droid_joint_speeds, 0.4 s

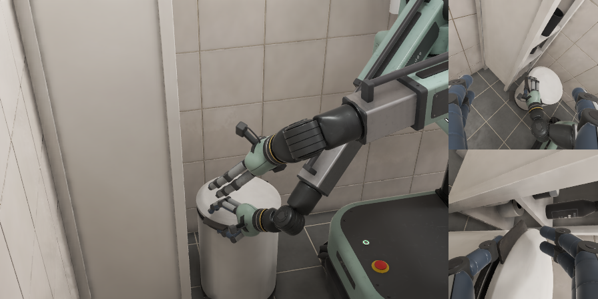R joints -28 48 246 -78 -63 137, 631 -104 386, 60 -67 -45, 16 -45 88, 45, tips 0 -32 146, 12 30 146, -12 30 146. L joints 12 83 91 49 -75 25, 626 113 725, 33 -68 -65, -73 -62 28, 126, tips 0 75 145, 12 -74 147, -12 -74 147. Torso joints 435. Camera 854 1082 1448, -16 -81 -57, -98 21 -1

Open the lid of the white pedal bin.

[0.04, 0.14, -0.123, 0.13, 0.01, 0.48, 0.65, 0.000, 0.000, 0.000, 0.000, 0.000, 0.000, 0.000, 0.000, 0.000, 0.00, 0.00, 0.000, 0.00, 0.00, 0.00, 0.00, 0.000, 0.000, 0.000, 0.000, 0.000, 0.000, 0.000, 0.000, 0.000, 0.000]
